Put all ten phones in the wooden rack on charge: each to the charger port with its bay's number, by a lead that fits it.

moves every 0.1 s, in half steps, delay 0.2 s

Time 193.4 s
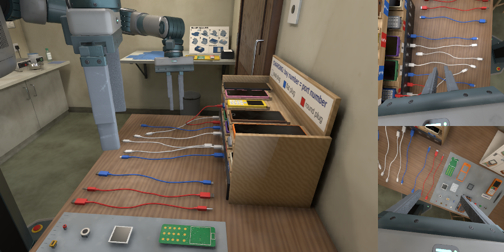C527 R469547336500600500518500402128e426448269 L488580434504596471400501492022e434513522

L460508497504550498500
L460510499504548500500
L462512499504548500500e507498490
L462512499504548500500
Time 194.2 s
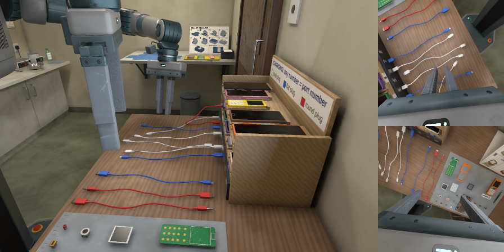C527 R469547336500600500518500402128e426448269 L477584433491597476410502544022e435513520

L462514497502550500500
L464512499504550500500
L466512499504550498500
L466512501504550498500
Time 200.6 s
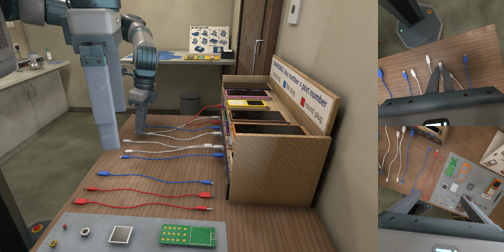C527 R469547336500600500518500402128e426448269 L455601433483598503519501598011e439518509

L520468500500450500500
L522472500500450500500
L522474502500450498500
L524476502500450498500
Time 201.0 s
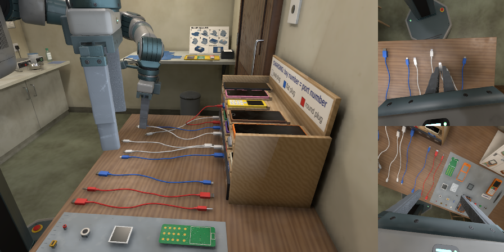C527 R469547336500600500518500402128e426448269 L459595432483598498493500600011e439516511

L524476502500450498500
L526476504500450500500
L528476504500450500500e497488508
L530474504500448500500
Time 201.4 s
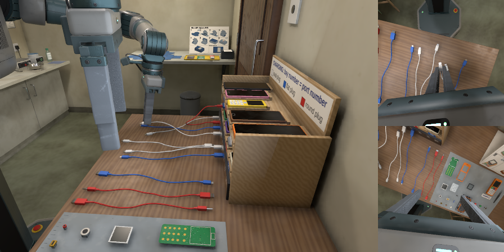C527 R469547336500600500518500402128e426448269 L463591432484599494467500594011e438515513

L530474502500450500500
L532474504500450498500
L534474505500450498500
L536472505500448498500
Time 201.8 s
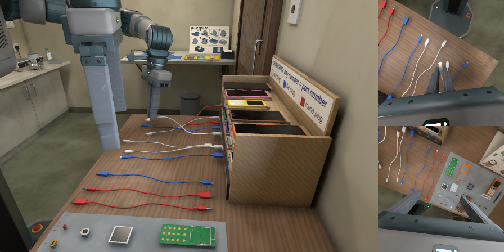C527 R469547336500600500518500402128e426447269 L467588433486599490442500582011e438514514

L536472505500448500500
L534474503500450500500
L534474503498450500500e504486500
L536476503498450500500
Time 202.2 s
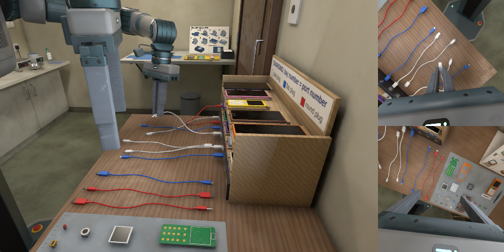C527 R469547336500600500518500402128e426447269 L473584433490599487422500563011e438512515

L536478505500450500500
L538478505500450500500
L538482505500450498500
L538486503500450498500
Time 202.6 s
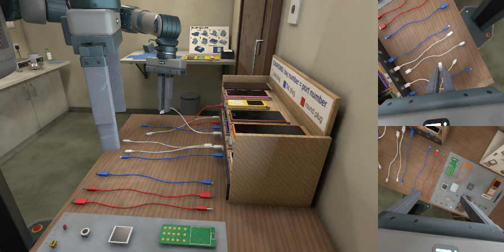C527 R469547336500600500518500402128e425448269 L479580433493599484408500540011e438510516

L536488503500450498500
L536492503500450500500
L534496505500448500500
L534498503500448500500
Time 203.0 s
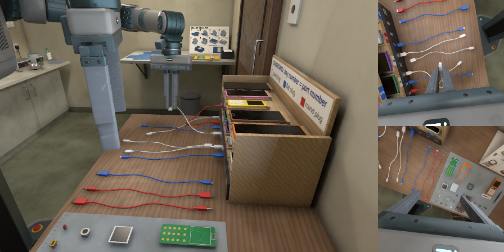C527 R469547336500600500518500402128e425448269 L485578433498599483401500514011e439509515

L534500503500448498500
L536502503500450498500e507498486
L536504503500450498500
L536506503500450500500
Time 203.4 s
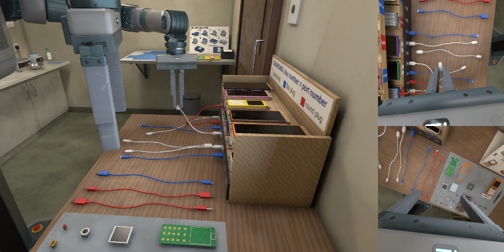C527 R469547336500600500518500402128e425448269 L491578434502599484401500486011e439509514

L534506503500450500500
L534508503500450498500
L534506503500450498500
L534508503500450498500
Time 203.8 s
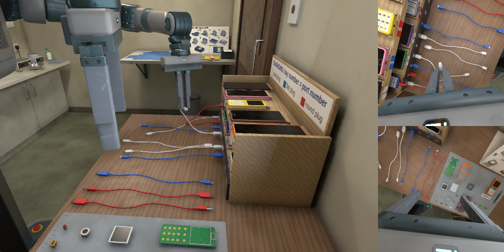C527 R469547336500600500518500402128e425448269 L497579434507599485408500460011e440509512

L536506501498450498500
L536508503498450500500
L536508503500450500500
L536508505500450500500e512500471
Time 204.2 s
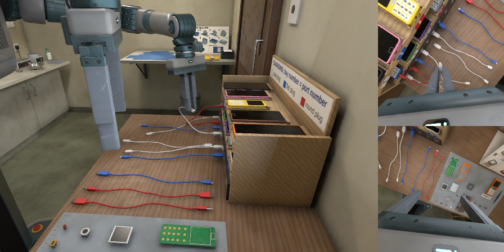C527 R469547336500600500518500402128e425448269 L503580434511599488423501437011e441510509

L538508505500448498500
L540508505500448498500
L538510505498450498500
L540512505498450500500
